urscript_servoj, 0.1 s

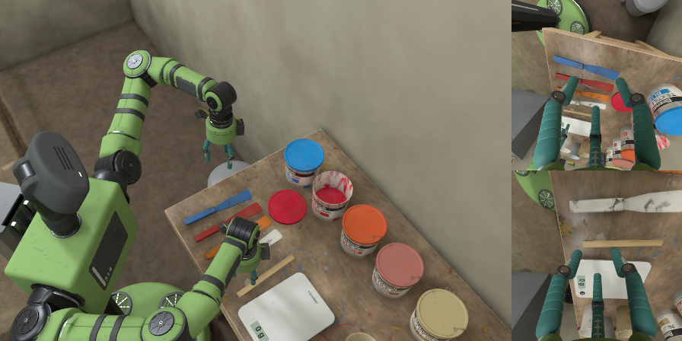R joints 106 0 -102 82 -72 81 -91, 441 79 98, 0 0 -100, 18 98 0, 51. L joints 35 107 -18 122 119 -95 20, 299 378 179, -4 -14 -99, 11 98 -14, 64. Torso joints 705. Camera 596 -404 1295, -14 56 -82, 98 22 -2
servoj([1.8584, 0.0053, -1.7837, 1.4383, -1.2511, 1.4106, -1.5870]) # right
rq_move(128) # right
servoj([0.6054, 1.8609, -0.3221, 2.1325, 2.0765, -1.6651, 0.3576]) # left
rq_move(95) # left
set_torso([0.705])

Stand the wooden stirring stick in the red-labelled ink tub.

servoj([1.7704, -0.0272, -1.8378, 1.3940, -1.3183, 1.3389, -1.5887]) # right
rq_move(127) # right
servoj([0.6369, 1.8683, -0.4882, 2.1662, 2.0235, -1.5531, 0.3079]) # left
